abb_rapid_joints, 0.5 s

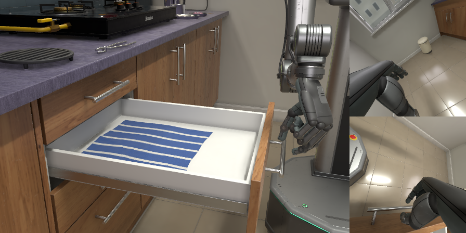R joints 11 -3 113 -1 -109 -59, 501 -249 639, -7 -50 -86, 51 73 -46, 15, tips 18 33 148, 18 80 149, 7 52 88, -12 48 78, -25 46 71. L joints 45 19 103 16 -109 16, 729 266 912, 0 0 -100, -100 0 0, 114, tips 18 13 147, 25 -124 148, 5 -125 149, -15 -125 145, -33 -123 122. Torso joints 624. Camera 1328 -280 998, -89 -29 -35, -31 95 1
T_ROB_R: MoveAbsJ [11.0,-2.5,113.4,-0.9,-109.1,-59.3], vmax, fine, tool0;
T_ROB_R: g_MoveTo 15.1;
T_ROB_R: Set_thumb [17.7,32.6,148.1];
T_ROB_R: Set_index [18.2,79.6,149.4];
T_ROB_R: Set_middle [7.3,51.5,88.1];
T_ROB_R: Set_ring [-11.9,48.1,78.4];
T_ROB_R: Set_little [-25.4,46.2,70.7];
T_ROB_L: MoveAbsJ [44.8,19.2,102.9,16.5,-108.7,15.7], vmax, fine, tool0;
T_ROB_L: g_MoveTo 114.2;
T_ROB_L: Set_thumb [17.9,12.6,147.0];
T_ROB_L: Set_index [25.1,-124.1,148.4];
T_ROB_L: Set_middle [4.8,-124.5,149.1];
T_ROB_L: Set_ring [-14.9,-125.3,144.6];
T_ROB_L: Set_little [-33.4,-123.0,122.4];
Set_torso [624.4];

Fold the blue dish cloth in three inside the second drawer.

T_ROB_R: MoveAbsJ [8.5,-0.7,121.7,-0.7,-104.6,-39.2], vmax, fine, tool0;
T_ROB_R: g_MoveTo 14.8;
T_ROB_R: Set_thumb [17.8,32.7,148.1];
T_ROB_R: Set_index [18.0,79.0,149.4];
T_ROB_R: Set_middle [6.9,51.9,88.1];
T_ROB_R: Set_little [-25.1,46.2,70.9];
